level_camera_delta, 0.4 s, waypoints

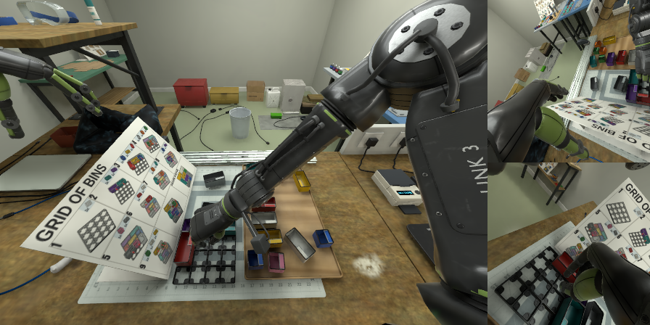R -95 458 164, -12 99 0, -95 -12 -28, 1, tips 15 35 125, 16 59 126, 7 43 74, -10 41 65, -21 39 59. L -349 156 278, 0 100 0, -69 0 -72, 96, tips 15 12 123, 21 -106 124, 4 -106 125, -13 -107 122, -28 -104 102. Base. Camera 542, 0 69 72, 100 0 0

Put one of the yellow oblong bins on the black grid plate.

R559498506502449495499t500500500i500501500m500500500r500499501l500500500 L500500500
